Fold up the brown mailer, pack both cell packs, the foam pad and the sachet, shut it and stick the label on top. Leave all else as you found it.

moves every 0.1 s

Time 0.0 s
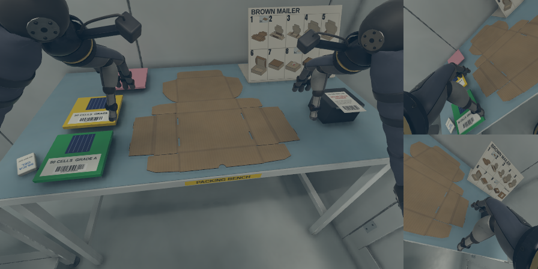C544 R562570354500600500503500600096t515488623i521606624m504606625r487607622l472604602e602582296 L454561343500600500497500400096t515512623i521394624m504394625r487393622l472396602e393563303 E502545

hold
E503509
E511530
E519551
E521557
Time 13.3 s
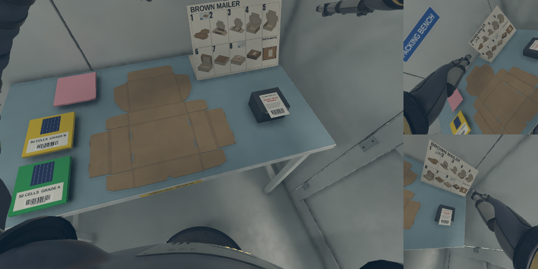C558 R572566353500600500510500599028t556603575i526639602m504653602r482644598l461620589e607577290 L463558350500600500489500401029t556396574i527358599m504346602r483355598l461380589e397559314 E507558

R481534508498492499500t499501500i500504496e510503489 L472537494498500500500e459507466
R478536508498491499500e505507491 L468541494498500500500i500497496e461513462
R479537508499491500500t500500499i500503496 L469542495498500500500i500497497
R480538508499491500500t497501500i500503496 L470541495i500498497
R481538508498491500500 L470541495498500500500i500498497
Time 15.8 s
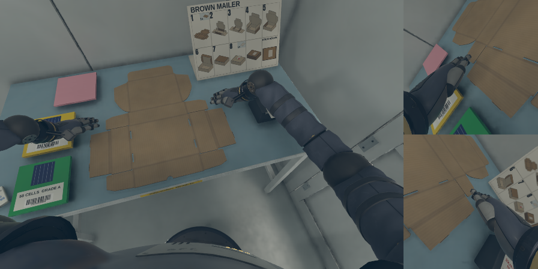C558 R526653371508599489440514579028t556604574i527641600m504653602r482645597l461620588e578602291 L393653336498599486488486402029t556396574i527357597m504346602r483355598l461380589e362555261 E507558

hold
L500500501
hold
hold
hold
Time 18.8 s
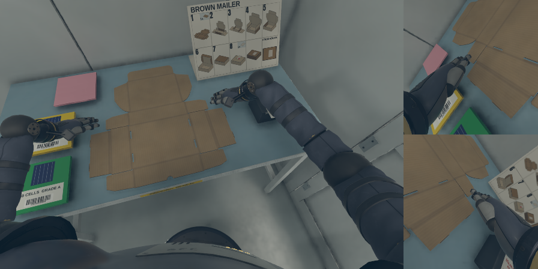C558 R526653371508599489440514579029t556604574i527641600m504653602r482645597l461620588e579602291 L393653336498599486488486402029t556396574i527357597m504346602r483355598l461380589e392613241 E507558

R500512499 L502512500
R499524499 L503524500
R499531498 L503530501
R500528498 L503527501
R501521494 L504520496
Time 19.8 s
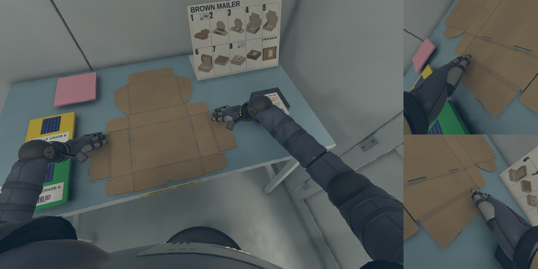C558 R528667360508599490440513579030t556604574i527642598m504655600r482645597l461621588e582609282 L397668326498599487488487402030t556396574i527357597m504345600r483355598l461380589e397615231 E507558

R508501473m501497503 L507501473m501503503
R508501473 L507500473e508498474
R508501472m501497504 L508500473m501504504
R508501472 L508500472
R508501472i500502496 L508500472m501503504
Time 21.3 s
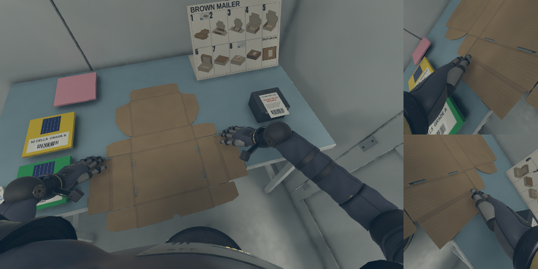C558 R534663336508599489437514577029t556604574i527644597m505651605r482645597l461621588e599612263 L402664303498599489485488402028t556396574i527357597m505349605r483355598l461380588e403608206 E507558

R489477493500486499500i500501499m500501500 L483487525505509498500m500499500
R486490478500484500500i500501498m499503498 L484498524506511497500m499497497
R486498468500483500500m499502498 L485505522507512496500
R486499466500482500500m499502497 L486506521508512496500m499497497
R485500466499482500500i500501498m500502497 L485507521508512496500m500498497
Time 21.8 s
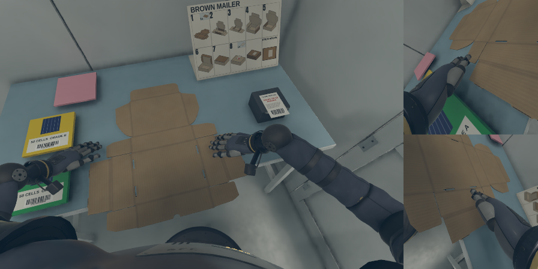C558 R527659323512599493417514554028t556604574i527642599m504652604r482645597l461621588e602609263 L394665316503600500464501407029t556396574i527357597m504346602r483355598l461379588e392605216 E507558

R485500467499483500500i500501498m500503497 L485508522508512496500m500498497
R485500468499483500500i500502497 L485508522507512497500m500501500
R485499468499483500500i500502497 L486506521506512498500m500501501
R486499468500482501500 L485504521505512498500
R486499467500482501500 L485504521504512498500
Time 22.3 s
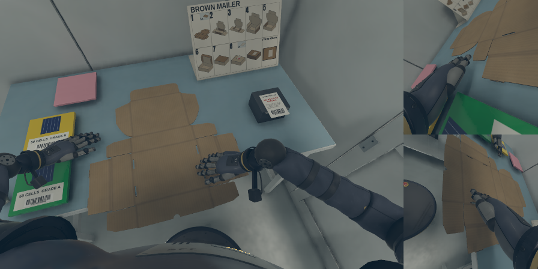C558 R520659305513599497404514525029t556604574i526641600m504654601r482645597l461621588e603609261 L387668328509599510445514418029t556396574i527357597m504347602r483355598l461379588e387606230 E507558

R486499467500483500500m500499500l500499500 L487505521504512499500
R485499468499483500500 L491506520504513499500
R485503471499484500500m500499500 L496507520503513498500
R484508475500486500500l499504495 L500507520503512498500
R482515480500490500500 L503507519502512498500
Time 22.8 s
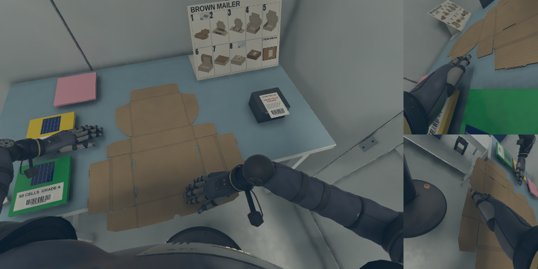C558 R512660291514599500401514499028t556604574i526641600m504653602r482645597l461619590e601611261 L384671338515598513430520432029t556396574i527357597m504347602r483355598l461379588e386608248 E507558

R481519485499493500500 L505507518502511498500
R488518492499496500500 L503504512501507499500
R496514498 L502502504
R500511500m500499502
R501511500m500499502
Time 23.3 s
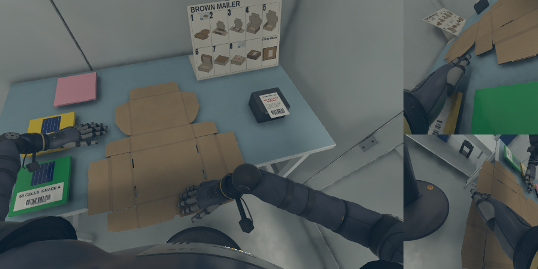C558 R507668287514599501401514492029t556604574i526641600m504654601r482645597l461621588e596614260 L385673343518598513423522440029t556396574i527357597m504347602r483355598l461379588e387608258 E507558

R500512500
R500512501m500499501 L502501502501501499500
Rr500499502 L513503508502505497500
R500503500r500499502 L527505515503508495500
R500501500 L534506519504510494500
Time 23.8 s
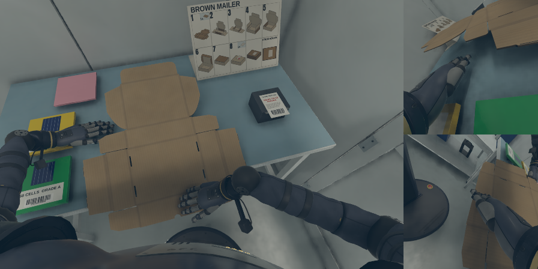C558 R507672288513599501401513492028t556604574i526641600m504653602r482645597l461621588e596615260 L393674347524596515420528447029t556396574i527357597m504347602r483355598l461379588e390609263 E507558

L535506519504510494500
Rr500499501 L535505518504509495500
R500501500500500499500 L536506515503507495500
L538506513503505494500
R500499500 L536505511503503495500
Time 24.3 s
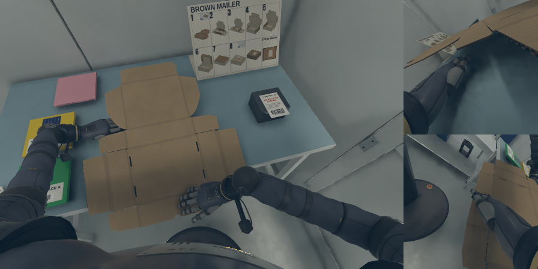C558 R507672287513599501401513492028t556604574i526641600m504653602r482646597l461621588e596615259 L413677356536592517417540461029t556396574i527357597m504347602r483355598l461379588e399612275 E507558

R500487499500502501500r500498502 L523503507501502497500
R499475499500505503500 L508501503
R496474506500509506500
R494481515500510508500r500501499
R491489524501511510500
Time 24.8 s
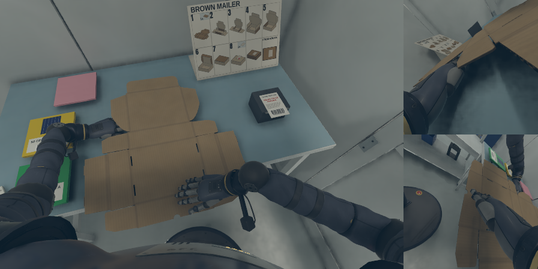C558 R505662291503600500400503504028t556604574i526641600m504653602r483644598l461621588e599614258 L417678357538591517417541462029t556396574i527357597m504347602r483355598l461379588e403613277 E507558

R489495530501512511500
R487497534501513511500
R487498536501513511500
R488500541501510507500 Lm500499499
R488503544501507502500
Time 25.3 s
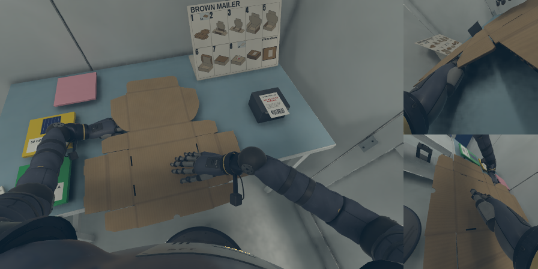C558 R497661311487599503404486525028t556604574i526641600m504653602r483645598l461621588e594616260 L417678357537591517417541462029t556396574i527357597m504346602r483355598l461379588e402613277 E507558

R490508537501505500500
R494515525501504500500 L500500500
R498521512
R500524503 Lm500501501
R501524498
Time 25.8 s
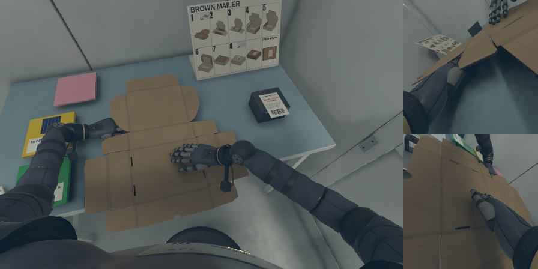C558 R495670320486599504405486529029t556604574i526641600m504654601r483645598l461621588e587618265 L417678357537591517417541462029t556396574i527357597m504347602r483355598l461379588e402613276 E507558

R503524498
R505524498m501499502
R506524497m501498503 Li500499499
R506519496 Li500499498
Ri501496504
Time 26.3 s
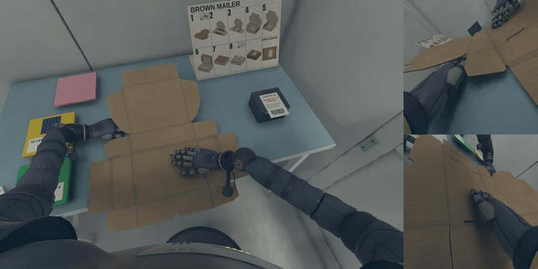C558 R496677321482598507406481529034t556604574i526646593m504659595r483648593l461621588e587619263 L417678357537591517417541462029t555396575i527357597m504347602r483355598l461379588e403613277 E507558

Ri501496504m501495507r500496505 Li500499499
Ri501495504m501494508
Ri501495505m501493509r500495506l499502496 Lt500499499
R504511497i501495504m501492510r500494507 L507497504501501499500
R504512497i501496503m501491511l499502496 L516496510501502498500t501499498
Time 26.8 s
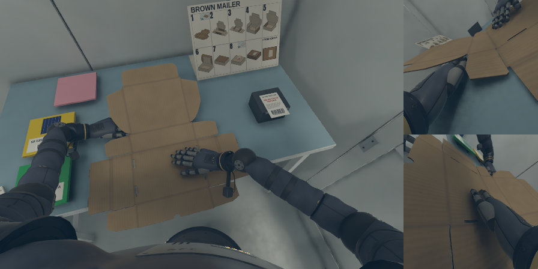C558 R496677321482598507406480529034t556604574i527646592m504659595r483648593l460621587e587619262 L419678358538591518417542463029t555396575i527356597m504347602r483355598l461379588e403613277 E507558

R505513496i501495504m501490512r499493508l500502496 L523495514501502497500
Ri501495505m501489513r499492509l500502495 L525495515501502497500t502500498
R504512496i501494506m502488513r500492509 L525494513501502498500t500500499
Ri501494507m502488514r500491510l500501498 L522492509500503499500t501500499
Ri501494508m502487514l500499502 L518487501500504500500
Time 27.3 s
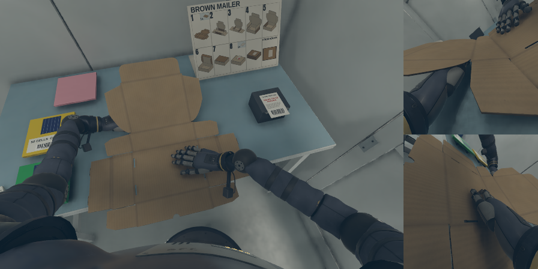C558 R496677321481598508407479530033t556604574i527645592m504658596r482647594l460623583e587619262 L429675364543589517418546467029t556396573i527356597m504347602r483355598l461379588e408613283 E507558

Ri501494508m502486515r500491510 L513482493500504503500t499500500
Rm502485515r500490511l500499501 L510481486499505505500t501500500
Ri501494508m502485515 L511482482498505505500t501500499
Ri501494508m502485515r501490510 L512487479497505506500t503500499
Ri501493508 L512492476497504507500t506501499e487502475
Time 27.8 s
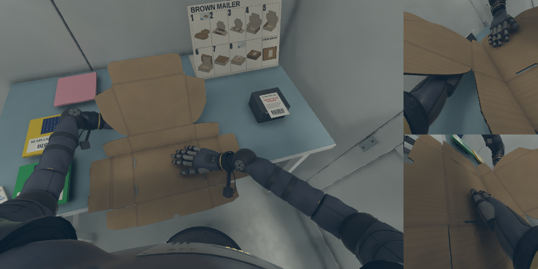C558 R496677321480598508407479529031t556604574i527644595m504656598r482646597l460622585e587619262 L435666357537592512412539473028t550395575i527356597m504347602r483355598l461379588e404616273 E507558

Rm502485515 L511497474498502506500e487502473
Ri500493508m502485515r500491510 L509501473499501505500
Rm502484515 L506503480499501504500t508503499l500500499
Rm502484516 Lt509503500
Rr501492508 Ll500501500
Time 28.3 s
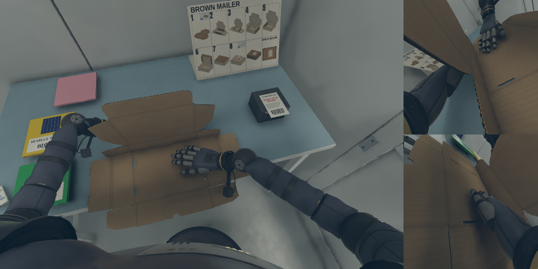C557 R495676321480598508407478529031t556604574i527644597m504655600r482645598l460622585e587619262 L439665347530595508409531473028t554395573i527356597m504347602r483355598l461381590e400616263 E507558

Rm503484516 Lt506502501l499497496
Rm503482517 Lt506503501
Rr500492508 L502506493t506503501
Rr500491508 L506510484501502501500t507504501
Rm502481517 L496509490499501505500
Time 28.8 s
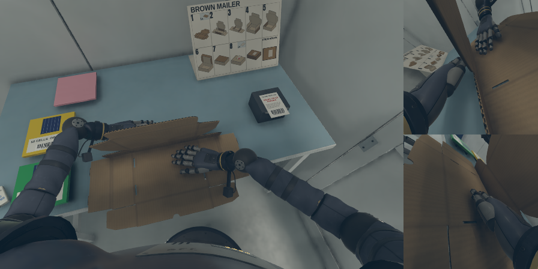C558 R495676321480598508407478529030t556604574i527643597m504655600r482644598l460622585e587619262 L440667343530595508408530474029t556396574i527356597m504347602r483355598l461380588e400617260 E507558

Ri500494506m502481517 L478503505498498510500
Rm503481518r501492508 L464500516498498511500
Rr501493507 L459502516498500509500t507503501
L459503514498501508500t506503501
Rr501492508 L459503513498501507500t504502500
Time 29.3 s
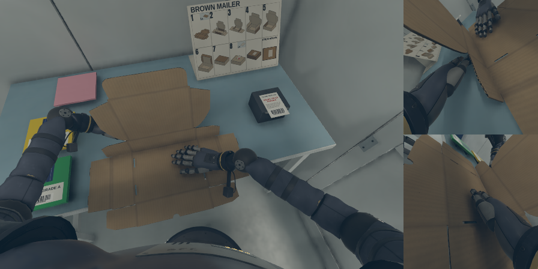C558 R495676321479598508407478529030t556604574i527643597m504655601r482644598l460622585e587619262 L422668349514599504405515472032t562399575i527356597m504347602r483355598l461380588e395612267 E507558

R504507496 L459496507498501508500t500500499
R500494497m502480518 L458487499497501511500t499499499
R499481497i500496504 L458481492497501512500t498498499
R500472498i500499500m502482514r500497503 L458480490497501512500t496498500
R500474502498494492500i500504496r499505495 L460482489497501512500
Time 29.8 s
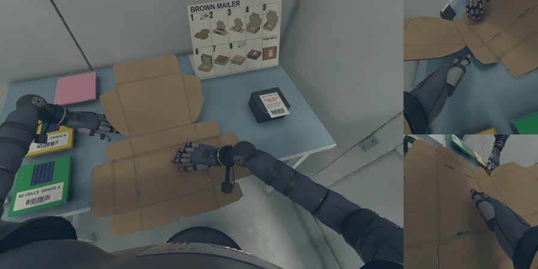C558 R495669320485599505406484529019t556604574i527638602m506637617r483636606l460622585e588618264 L399662347496600499404496473031t559397574i527356597m504347602r483355598l461379588e385603268 E507558

R499481506499488490500i500505495m499505496r499508493 L464485489496501512500t497499500
R498489508500484489500m498514489r500507493 L473491486496501514500
R498492508500484489500m498514489 L482497483496500515500
R498492507500484489500i500501499m499510491r500500499 L491500486497500511500
R499492506500484489500m500507493r500499500 L497500493499500505500
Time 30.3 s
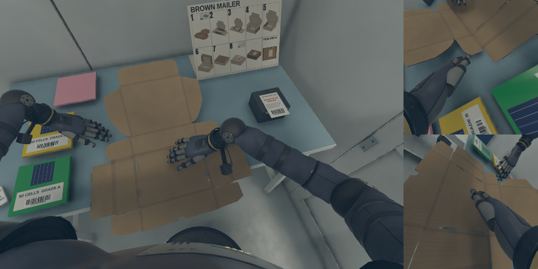C558 R495661324505600504400505501028t556604574i527643597m504650606r483642601l460622585e583611279 L385657339472596493408471475030t556396574i527356597m504347602r483355598l460379588e378595263 E507558

R498493507500484489500r499503496
R497493508500484489500
R497493507501484490500
R498493506501484490500
R499494506500485490500r500503496
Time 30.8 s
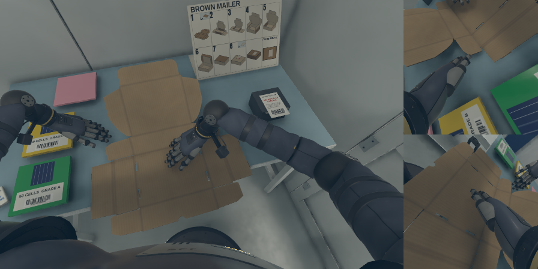C558 R494658328522597509407524472030t556604574i527643597m505653602r482642601l460622585e573604292 L385657339472596493408471475030t556396574i527356597m504347602r483355598l460379588e378595263 E507558

R499498506500487490500r500499500
R499507505500491494500r500503496
R500518502500496497500
R503523501
R505522502
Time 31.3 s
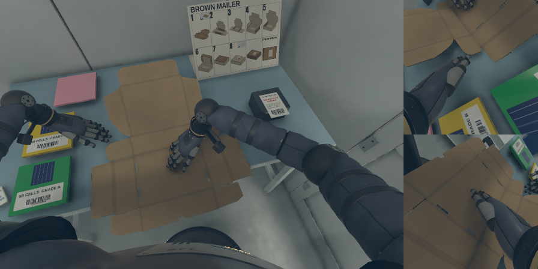C558 R494663331527596512412529462031t556604574i527643597m506656599r483642601l460622585e567602295 L385657339472596493408471475030t556396574i527356597m504347602r483355598l460379588e377595263 E507558

R506519500m498499501
R503515499m498496505
R501512499501500495500m498494507r500498502
Rr500501498
Rr500501497
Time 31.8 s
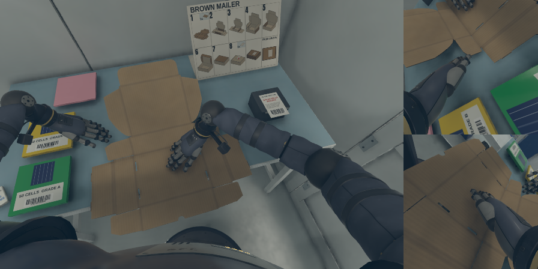C557 R495665331522597511411524461032t556604574i527644597m506658596r483644599l460622585e568603294 L385657340472596493408471475030t556396574i527356597m504347602r483355598l460379588e377595263 E507558

Ri499500500r500502496
Rm497494508r500501496
Rm497493509 L498502502
Rm497492510r500499499
Ri500499501m497491511 L498501501
Rm497490512r500500501
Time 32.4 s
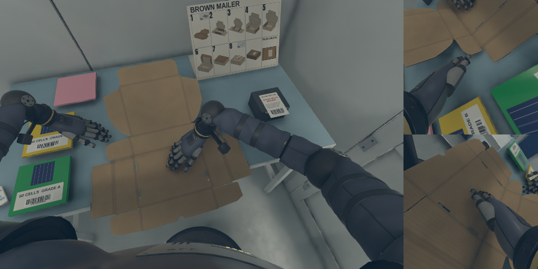C558 R495665331522597511411524461032t556604574i527644596m505659595r482645596l460622585e568603294 L385657340472596493408471475030t556396574i527356597m504347602r483355598l460379588e377595263 E507558

Rm497489513r500500501
Ri500499501m497488514r500500501 L501504496499499500500
Rm497488514r500500501 L506514483499497500500
Ri500499501m497487515 L513519474500496500500
Rm497486516 L521511478500497500500
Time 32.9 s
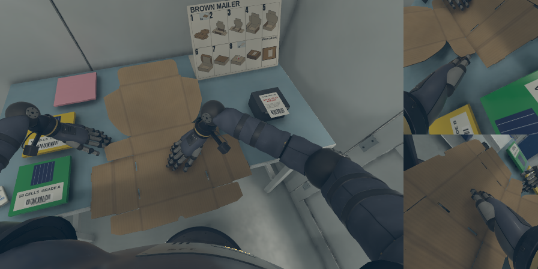C557 R495665331521597511411524461031t556604574i527643597m505657597r482645597l460622585e568603294 L389662332472596491409470471030t556396574i526356597m504347602r483355598l460379588e377596257 E507558

Rm497485517 L525497486
Ri500501500m497483517 L522483489
Rm497485516 L518476488
Rm497484516 L519475487
Ri500501499m497484516 L522478486i501500500
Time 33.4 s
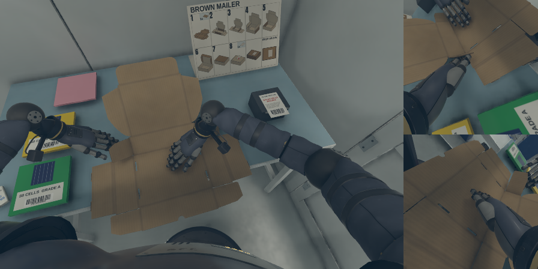C557 R495665331521597511411523461031t556604574i527644597m504656599r482645597l460622585e568603294 L401652325472596491409470471029t556396574i526357597m504347602r483355598l460379588e374593250 E507558

Ri500501498 L525481485
Rm497483517 L527486485
Rm497482517 L530495488
Ri500501498 L532503492m501498498
L533510498i499500500e512517505
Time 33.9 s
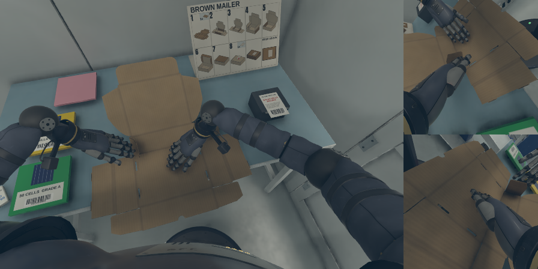C557 R494664331521597511411523461029t556604574i526642599m504655600r482645597l460622585e568603294 L416648318471595491409470471029t556396574i527357597m504347603r483355598l460379588e374593248 E507558

Rm497481517 L533514502m501498498e516521508
Rm497481517 L532518507
Rm497480517 L528521511m500499498
Ri501502497 L522524516m500501500r500499498
L514523517
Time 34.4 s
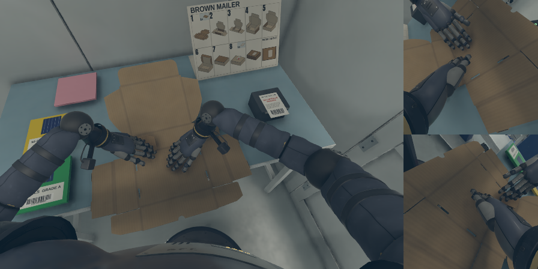C557 R494665331520597511411523461029t556604574i526641600m504654601r482645597l460622585e568603294 L430658322472595491409470471030t556396574i526357597m505346601r483355598l460379588e383605254 E507558

Rm498480518 L506515512r499499499
Rm498479518 L501506505
Lr498501501
Lr499500500
Rm498479518 L499500496500500500500r499501500
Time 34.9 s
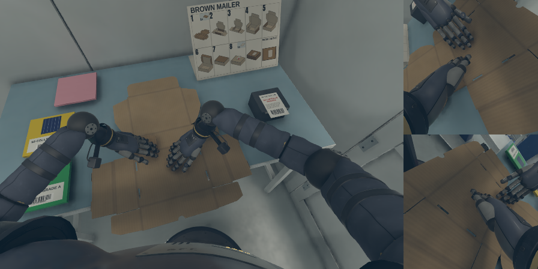C557 R494665331520597511411523461028t556604574i527641600m504654601r482645597l460622585e568603294 L432661325473596492409471471029t556396574i526357597m505347601r482354596l460379588e386607256 E507558

Rm498479519 L497496480500499499500r499501501
Rm498478519 L496493465500499497500
Rm497478519 L496491458501498496500r501501501e483483459
Rm497479519 L497492456502498496500e486481454
L499497455502497493500r501500500e492480448
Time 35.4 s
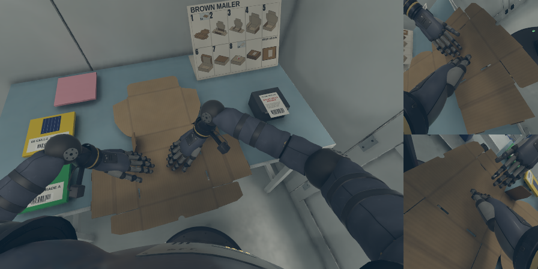C557 R494664331520597511411523461028t556604574i527641600m504654602r482645597l460622585e568603294 L431657305479598494408478467029t556396574i526357597m505347601r482356598l460379588e379599239 E507558

L502503454503497489500e499480441
L506509452504497486500e507480435
L508512451506496484500e515478434
L511513451506495484500e521477437
Rm498479518 L513513451506495485500e524476444
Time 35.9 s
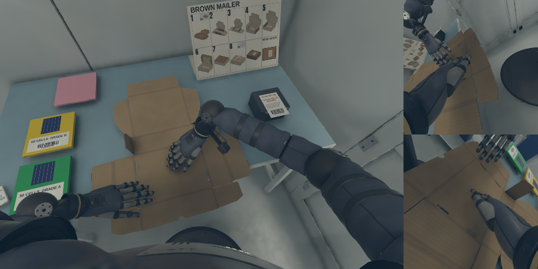C557 R494664331520597511411523461028t556604574i527641600m504654602r482645597l460622585e568603294 L437661279506600503409507459029t556396574i526357597m505347601r482355597l460379588e384588205 E507558

L516512451506495486500e528477449
L518512452506495487500e547488447
Rm498479518 L519514456506495487500e573503446
L520517460506495488500e585511456
L523524467506491490500e575509472
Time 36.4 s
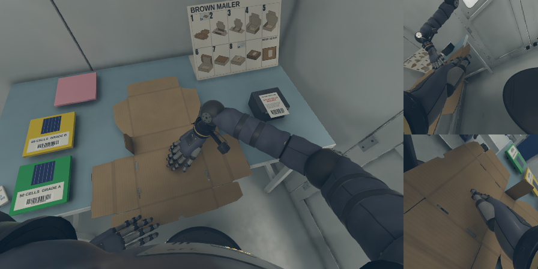C557 R494664331520597511411523461028t556604574i527641600m504653602r482645597l460622585e568603294 L447669256528594517418533453029t556396574i526357597m505347601r482355597l460379588e414584179 E507558

L525531474505487492500e561508485
L524536483503487494500
L522537491502489497500e531515503
Rm498479517 L517531503501492499500e510516508
L510524513499495500500e493515510
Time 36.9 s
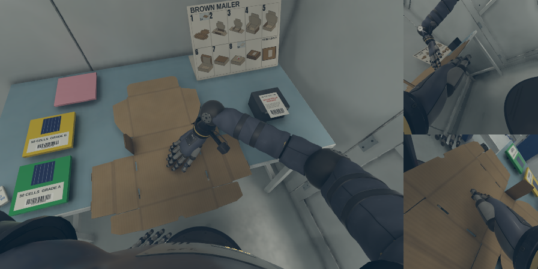C557 R494664331520597511411523461028t556604574i527641600m504653602r482645597l460622585e568603294 L459686251531591528432542439029t556396574i526357597m505347601r482355597l460379588e435591177 E507558

L502513525e476514513
L497501531499499501500e471510512
L498488523498499502500
Rm498479518 L501478511497498503500
Rm498478518 L502473506496497504500m500500501
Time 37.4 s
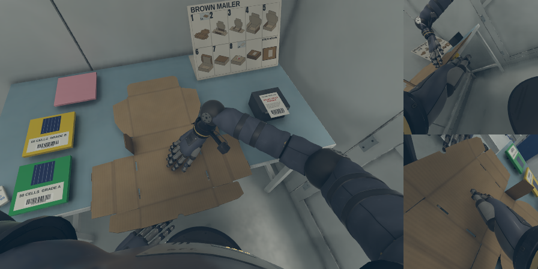C557 R494664331520597511411523461028t556604574i527641600m504653602r482645597l460622585e569603294 L459682260527593525433537436029t556396574i526357597m505347601r482356599l460379588e425592180 E507558

L503472506496497505500l500498497
L504472508496497505500r500498498e487482494
L504473511496497505500l500497496e518490490
Rm499480518 L502475515496497505500l499495493e533497490
L501477519495497505500l497493491e530503494
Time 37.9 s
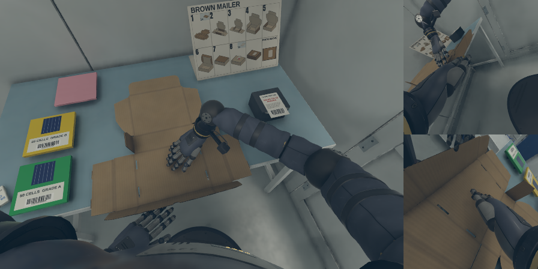C557 R494664331520597511411523461028t556604574i527641600m502653602r482645597l460622585e568603294 L460670264517597518434524429029t556396574i526357597m505347602r483355598l463383592e427586175 E507558

L499480522495498505500l496493490
L496484525496500506500r499499499l495493489
Rm502479519 L494489527496503506500l495493489
L492493528495506505500r500501501l495495490
Rm503479518 L491497528494507505500l495496490
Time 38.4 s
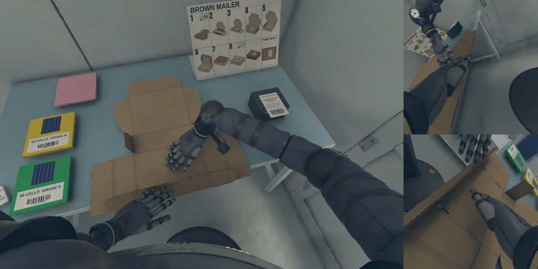C557 R494664331520597511411523462028t556604574i527641600m502654602r482645597l460622585e568603294 L457663276508599509429512431029t556396574i526357597m505347602r483355597l461376583e432596180 E507558

L489500524494508505500l495498493
L482499507494509506500e480515517
L475496487493510508500l501501503e476496503
Rm502479517 L471495476493510509500r496501501l503502505e474484495
L469496475493510508500r495502502l503502505e474481494
